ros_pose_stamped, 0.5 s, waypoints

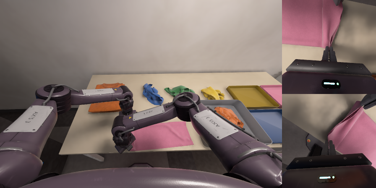R 291 87 52, 6 0 -100, 69 -72 4, 2. L 436 87 59, -15 0 -99, -9 100 1, 2. Base. Head 0 50. Camera 133 1 757, 64 0 -77, 0 -100 0
right_pose: {position: {x: 0.2912, y: 0.0871, z: 0.0519}, orientation: {x: 0.927, y: 0.373, z: 0.030, w: 0.011}}
right_gripper: {position: 0.0024}
left_pose: {position: {x: 0.4356, y: 0.0870, z: 0.0593}, orientation: {x: 0.046, y: -0.996, z: -0.002, w: 0.077}}
left_gripper: {position: 0.0019}
base: {forward: 0.0000, left: 0.0000, turn_left: 0.000}
head: {pan: 0.000, tilt: 0.874}

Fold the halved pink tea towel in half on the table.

right_pose: {position: {x: 0.2908, y: 0.0723, z: 0.0687}, orientation: {x: 0.938, y: 0.343, z: 0.039, w: 0.015}}
right_gripper: {position: 0.0013}
left_pose: {position: {x: 0.4370, y: 0.0769, z: 0.0696}, orientation: {x: 0.046, y: -0.996, z: -0.002, w: 0.078}}
left_gripper: {position: 0.0000}
